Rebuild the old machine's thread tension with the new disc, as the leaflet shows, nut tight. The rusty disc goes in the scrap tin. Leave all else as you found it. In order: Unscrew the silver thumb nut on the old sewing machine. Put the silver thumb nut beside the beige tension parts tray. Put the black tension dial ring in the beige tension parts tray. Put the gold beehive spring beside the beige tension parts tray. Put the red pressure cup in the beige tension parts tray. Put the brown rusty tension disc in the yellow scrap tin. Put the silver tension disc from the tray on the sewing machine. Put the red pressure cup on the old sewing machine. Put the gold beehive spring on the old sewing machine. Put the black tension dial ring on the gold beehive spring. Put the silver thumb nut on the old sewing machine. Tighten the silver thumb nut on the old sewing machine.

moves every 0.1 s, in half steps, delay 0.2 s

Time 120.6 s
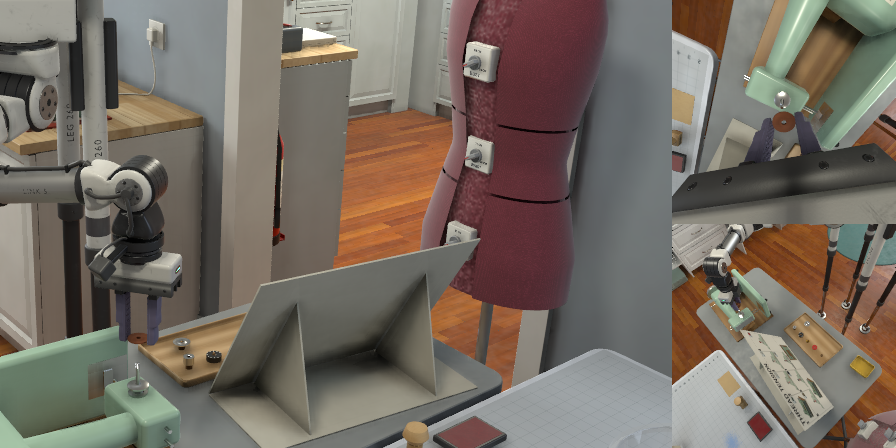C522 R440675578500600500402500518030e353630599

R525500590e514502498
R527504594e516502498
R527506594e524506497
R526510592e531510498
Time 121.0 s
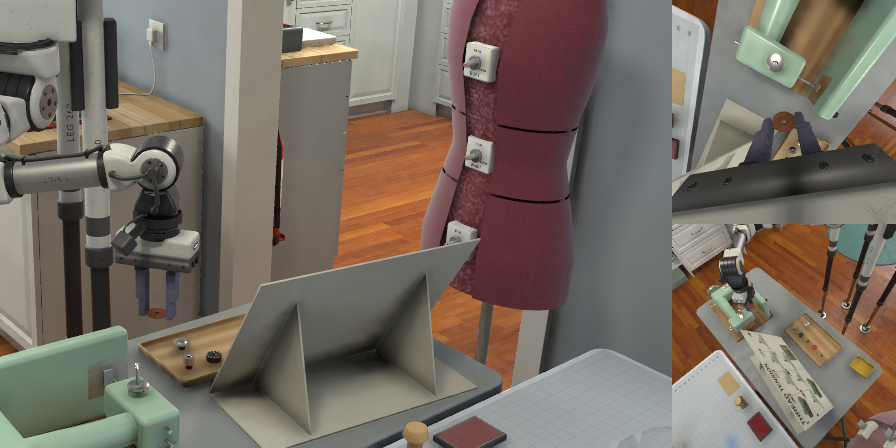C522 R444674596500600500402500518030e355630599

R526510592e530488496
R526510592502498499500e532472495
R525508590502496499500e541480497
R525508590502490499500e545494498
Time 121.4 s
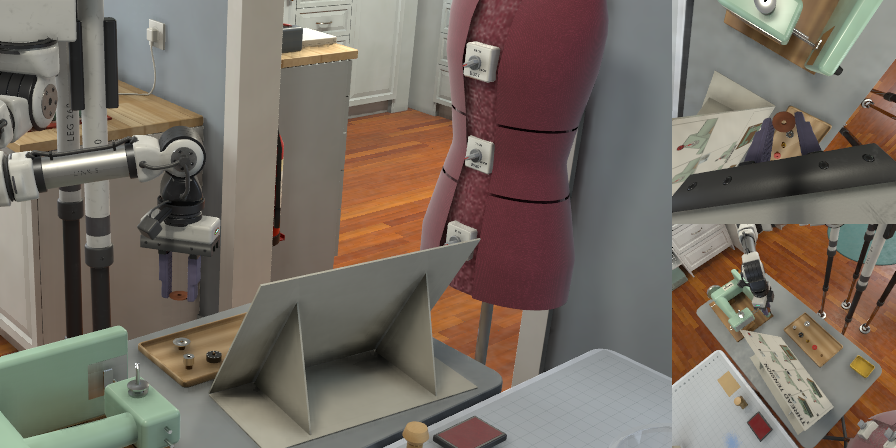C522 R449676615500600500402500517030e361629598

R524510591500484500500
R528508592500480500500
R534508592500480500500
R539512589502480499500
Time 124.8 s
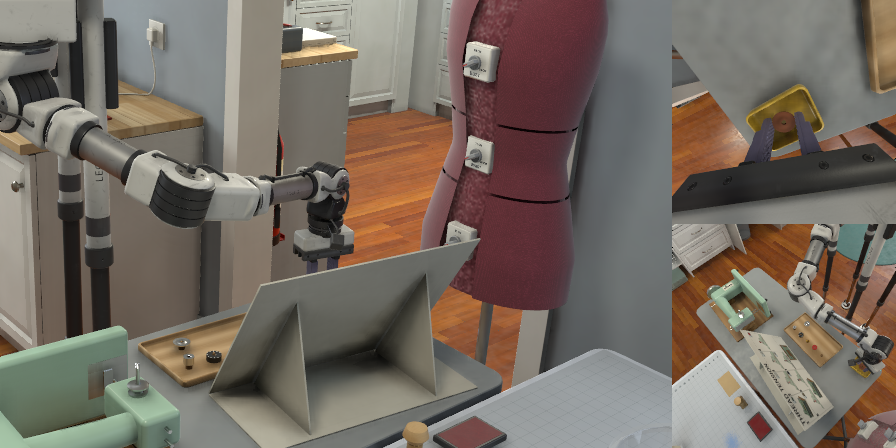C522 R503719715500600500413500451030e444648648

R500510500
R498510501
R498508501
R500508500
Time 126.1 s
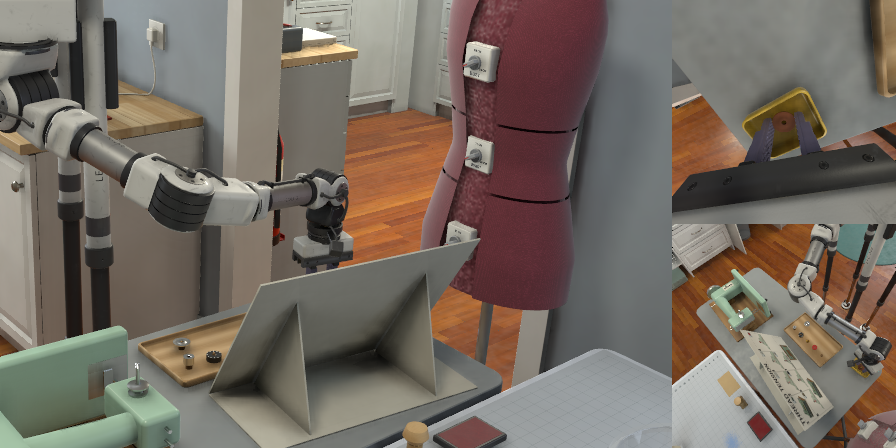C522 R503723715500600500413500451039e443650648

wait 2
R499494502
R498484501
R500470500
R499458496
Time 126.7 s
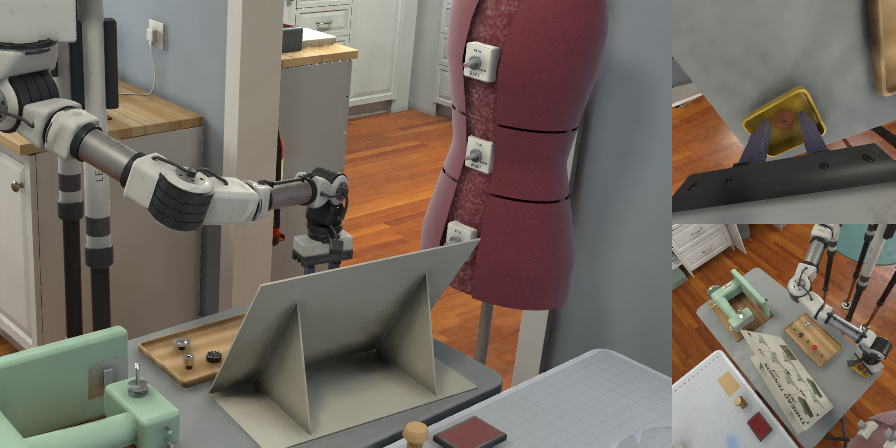C522 R503721715500600500413500450039e444649648

R496444495
R489436489500504500500e495468476
R469446469500514500500e479474454
R450464448500522500500e461488436
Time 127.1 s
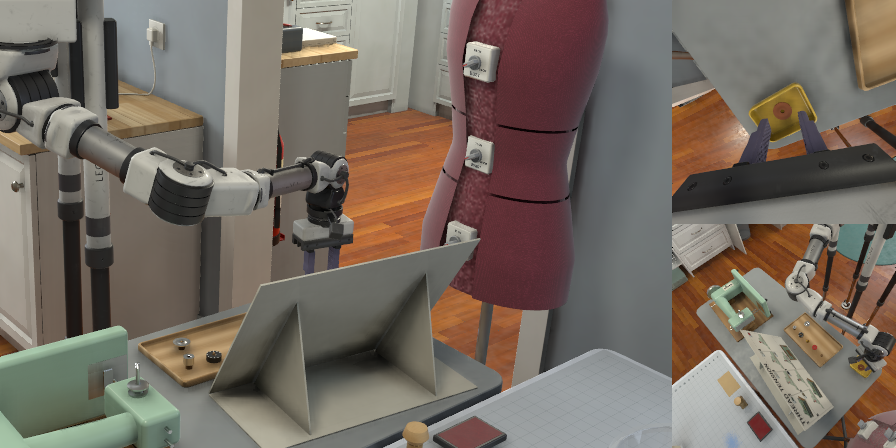C522 R502710714500600500413500451039e443644645

R438484434501526502500e448498427
R433496434501526502500
R429502433501526502500
R426502429501526502500
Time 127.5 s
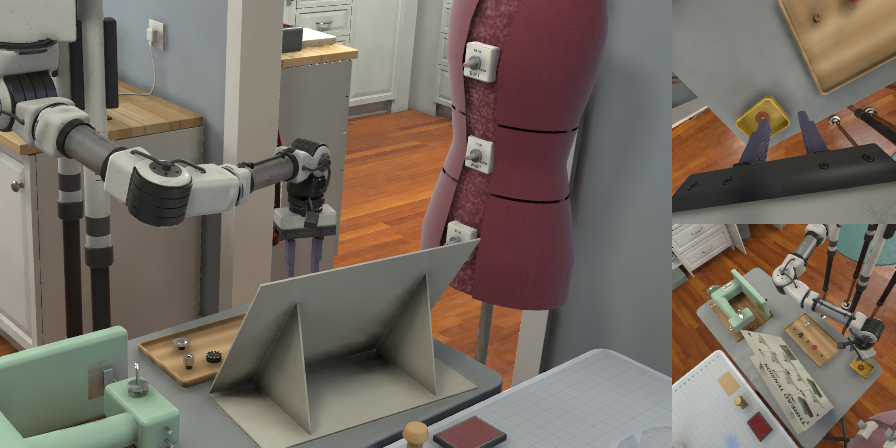C522 R490705701500600500406500467039e434643631

R426502429501526502500
R429502431498526501500e423500441
R431500432498526501500
R430500430501526502500
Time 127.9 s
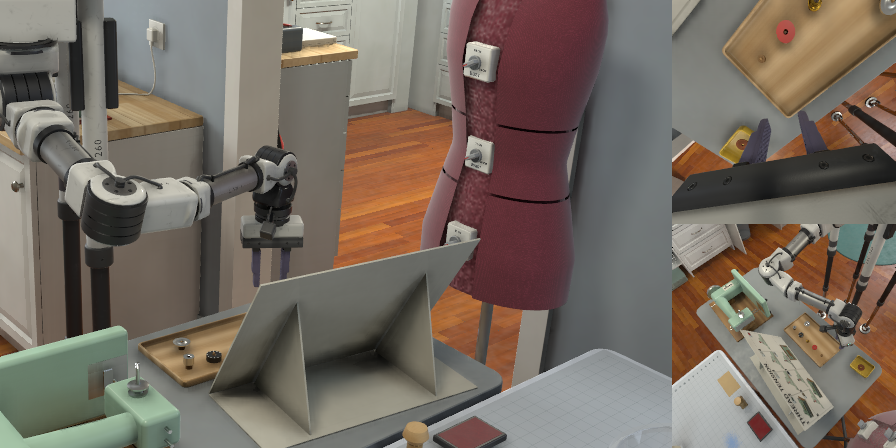C522 R475706687500600500401500485039e418645617

R429500431501528502500
R429502431501528502500
R429500433500526500500e403494465
R431500432500524500500
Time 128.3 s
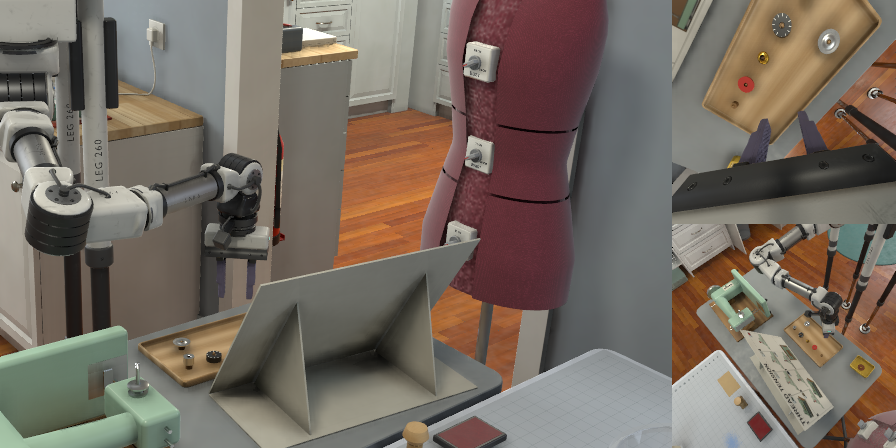C522 R461706672500600501400500505039e398646607

R430508430499516502500
R436520435499508502500
R454540455
R475556478
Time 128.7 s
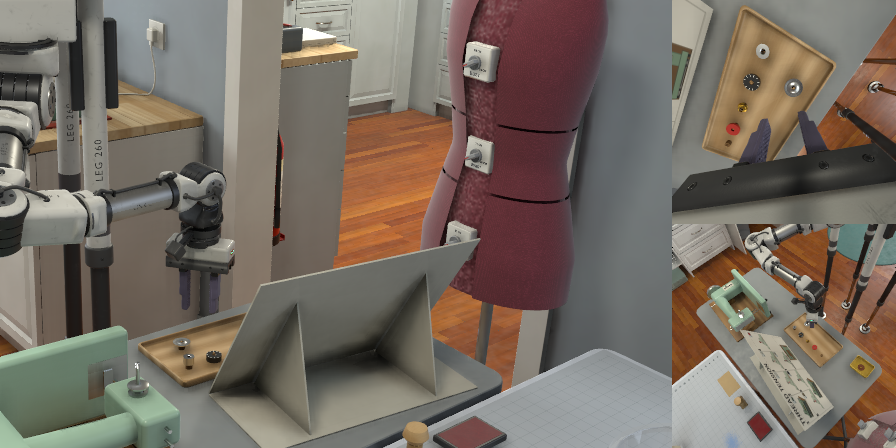C522 R447707658500600500402500517039e377645601

R492556492500500500500
R498546499
R498530501
R498518501
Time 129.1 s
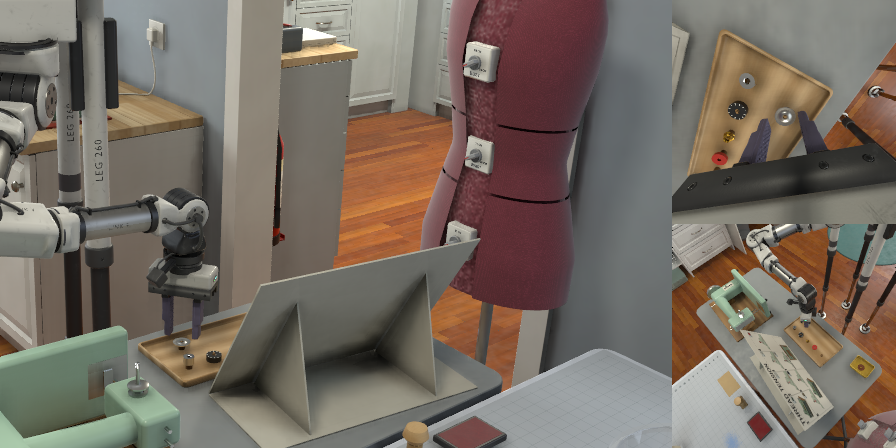C522 R443718655500600500402500518039e371649602

R500508500
hold
hold
hold
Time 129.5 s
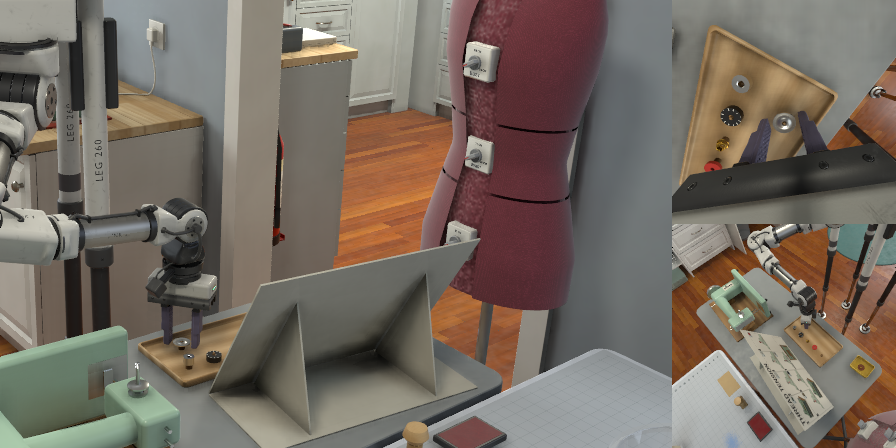C522 R443721655500600500402500518039e371650602

R500500500500500500497
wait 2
R500500500500500500497
hold
R500500500500500500497
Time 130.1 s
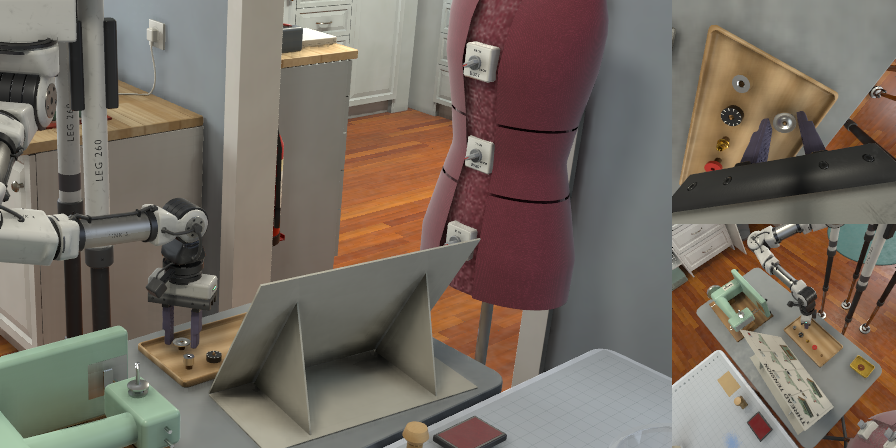C522 R443721655500600500402500518033e371650602

hold
R500500500500500500497
hold
R500500500500500500497
hold
R500500500500500500497
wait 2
R498496501
R498490501
R498480501
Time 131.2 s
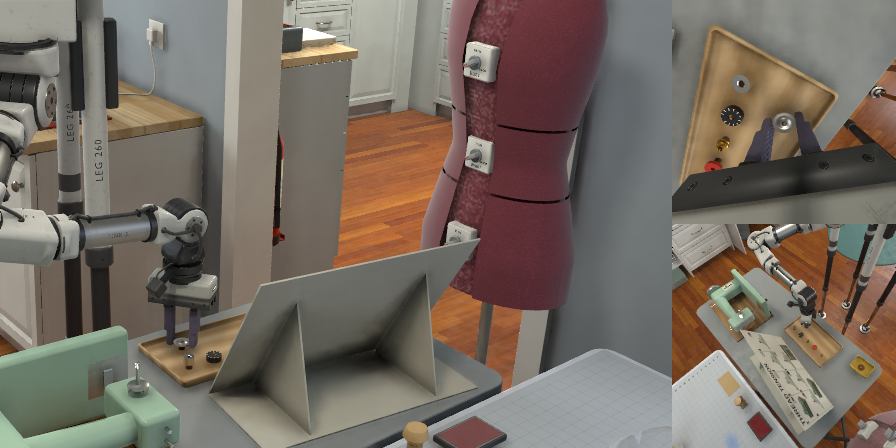C522 R443721655500600500402500518030e371650602

R500470500
R499458498e502474493
R499446498
R499434496
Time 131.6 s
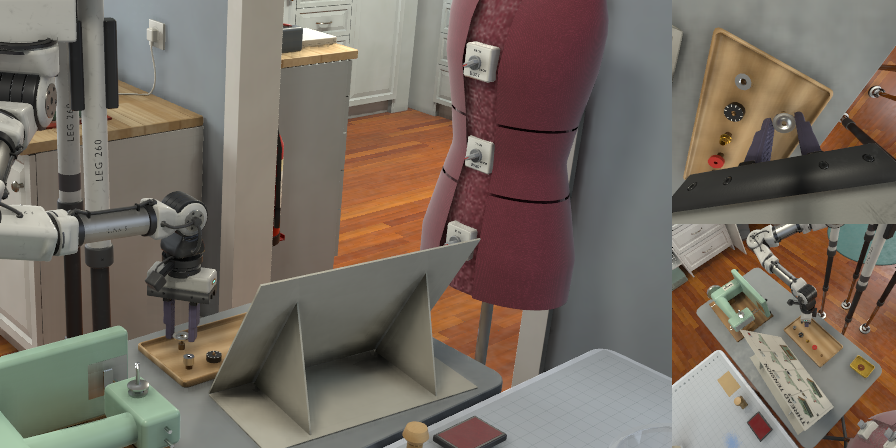C522 R443716655500600500402500518030e371647601

R500424492
R497418482
R496416472
R495416466
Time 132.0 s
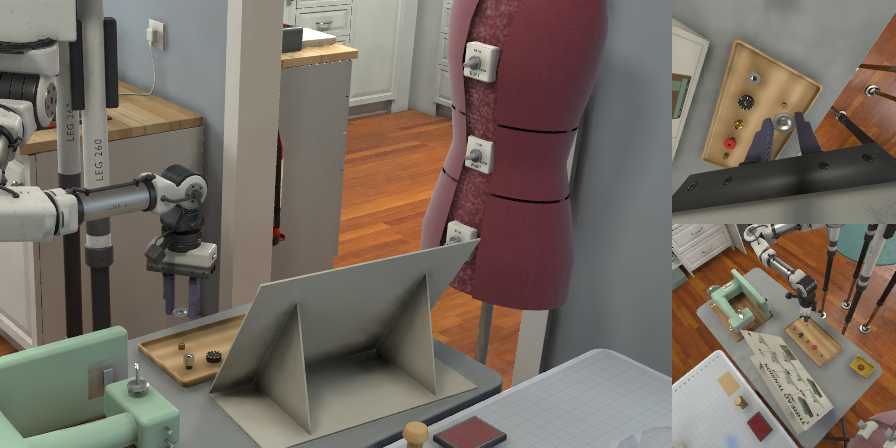C522 R443701654500600500402500518030e370640600

R495418462
R492424450e470452496
R493432438
R493450423
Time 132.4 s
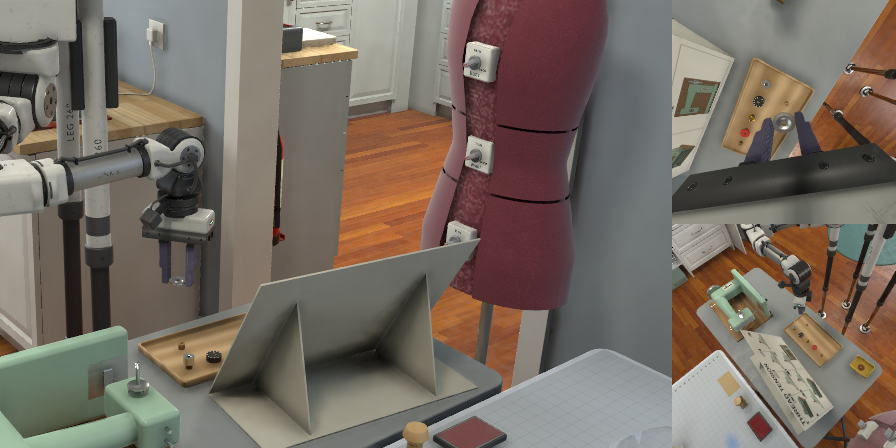C522 R442684647500600500402500517030e365631598

R497470416
R497486409
R497494407
R497498407e472494504
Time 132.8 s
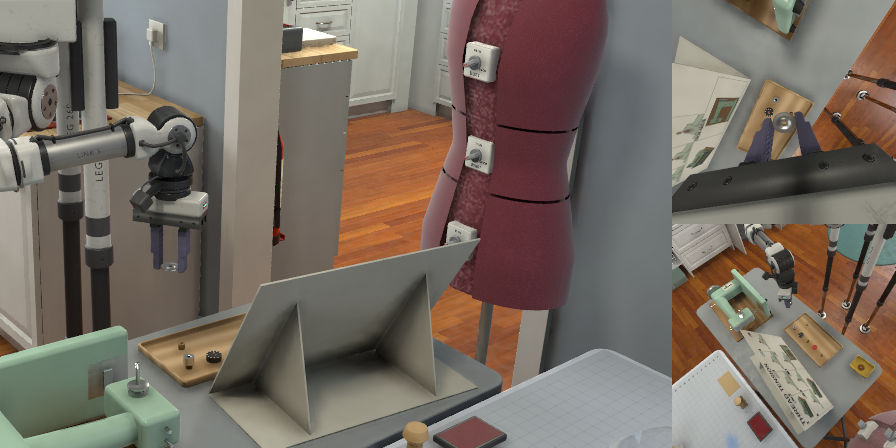C522 R441674631500600500402500517030e356627599

R497498407e480492503
R497494407e482494503
R497490409e492492502
R497492409e496494501
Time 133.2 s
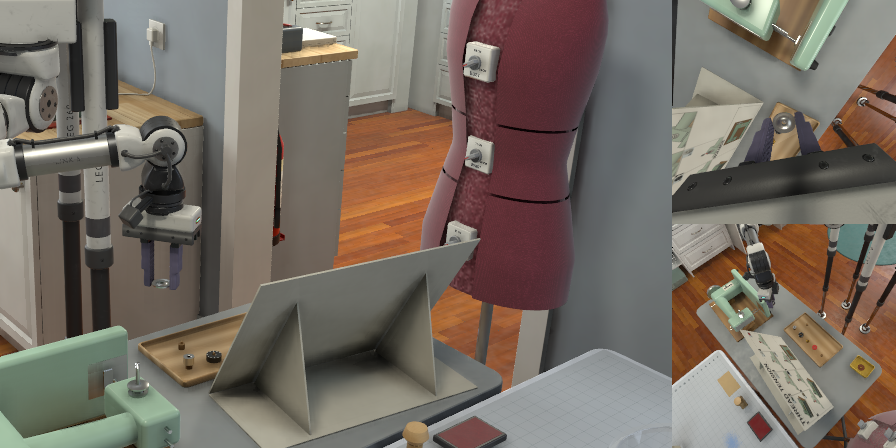C522 R440674611500600501402500518030e351627599

R495494408e500494500
R494496406e504494499
R496494405e508488498
R496502414
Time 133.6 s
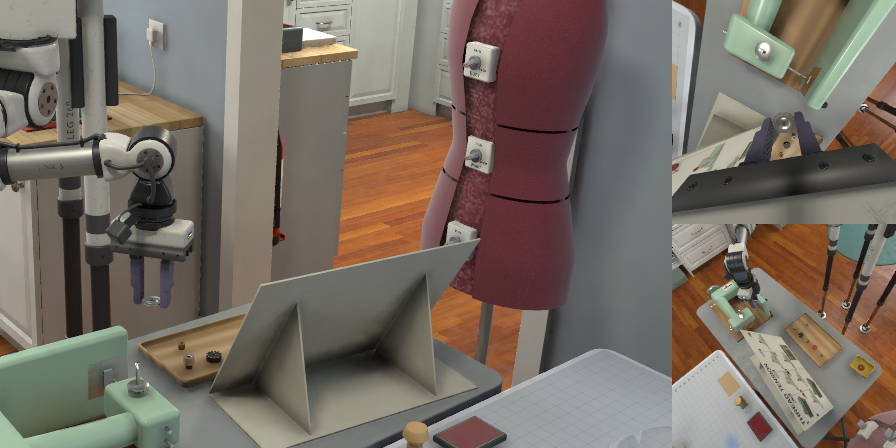C522 R440672592500600501402500518030e351625599

R496514426
R497534453
R499546475
R500546492
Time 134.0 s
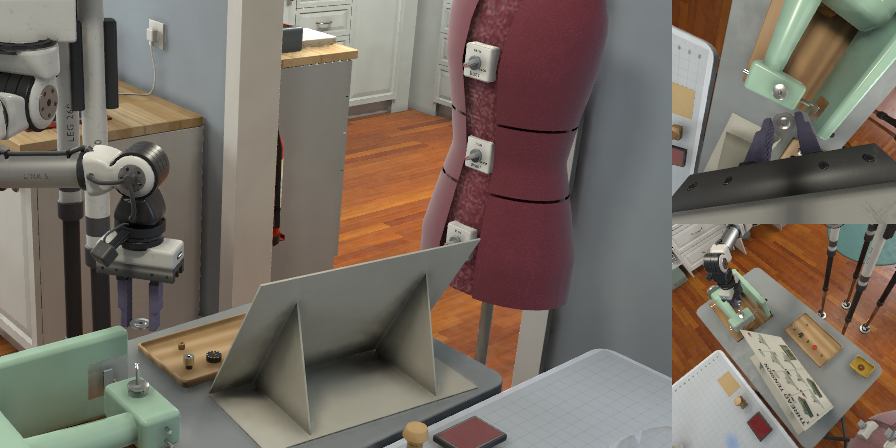C522 R439674575500600501402500518030e353626599

R501536496
R500524500
R500512500
hold
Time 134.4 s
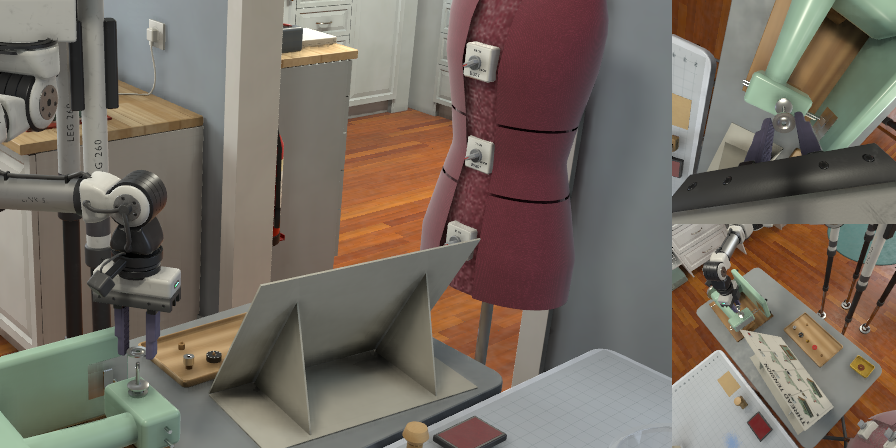C522 R439682573500600500402500518030e353630599

R500502500
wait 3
R500502500
hold
R500504500
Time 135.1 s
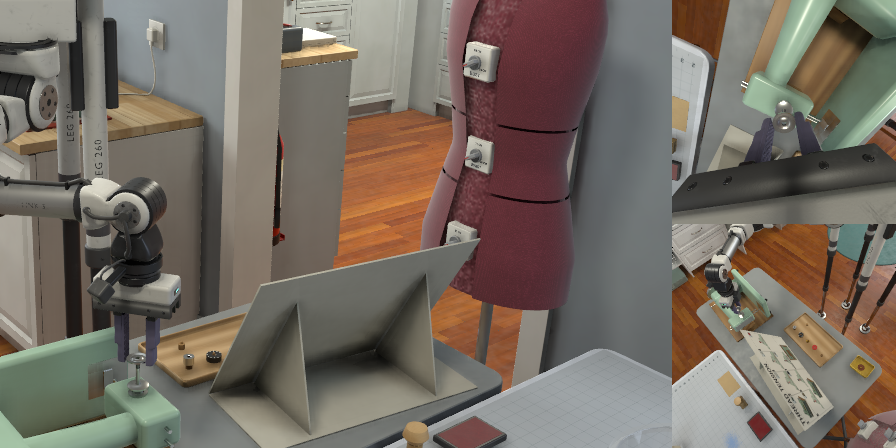C522 R439683573500600500402500518030e353631599

R501506502
R501508502
R500508500e498498501
R500508500e500498500
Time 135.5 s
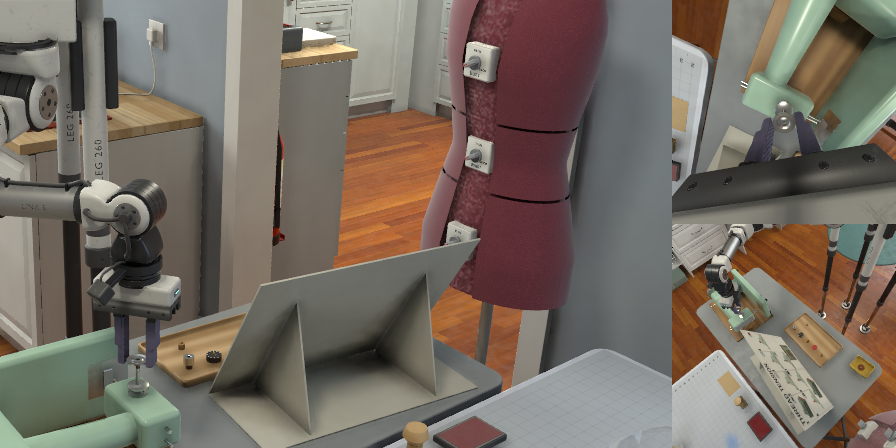C522 R439684573500600500402500518030e353632599

R500508500e500500500
R500510500
R500508500
R500508500
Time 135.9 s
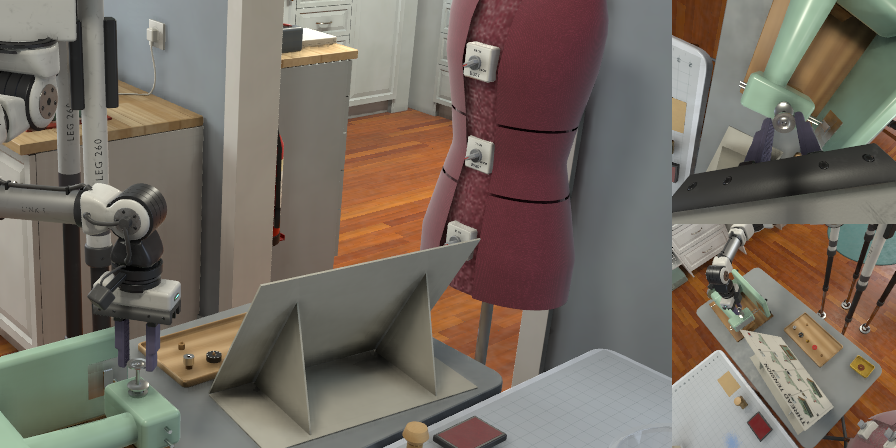C522 R439686573500600500402500518030e353632599

R500508500
R500508500
R499508498
R498510501
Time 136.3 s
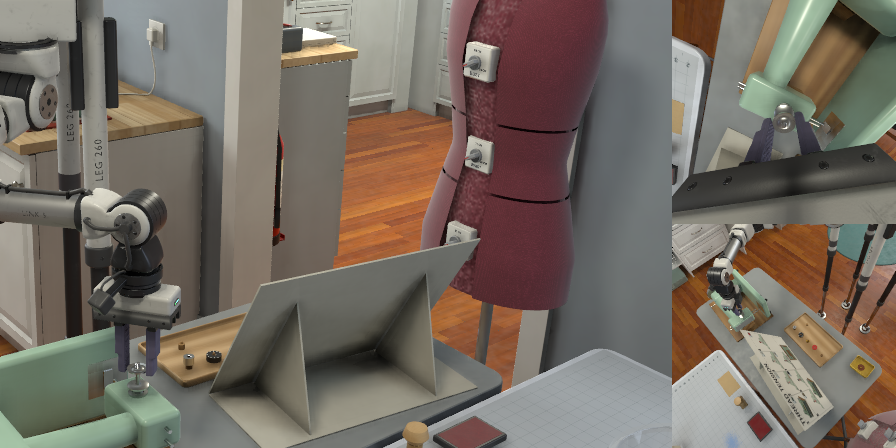C522 R439688573500600500402500518030e353633600

R498510501
R500508500
R500508500
R501508502
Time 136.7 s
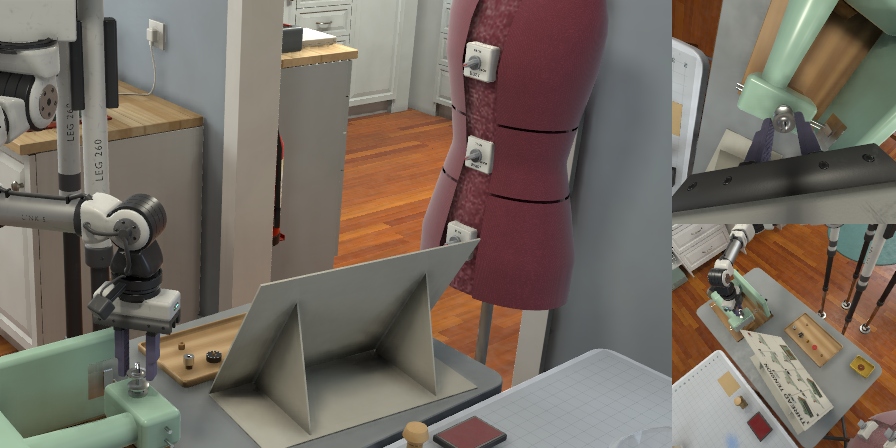C522 R439690573500600500402500518030e353634600

R499508502
R498508501
R498508501
R498508501
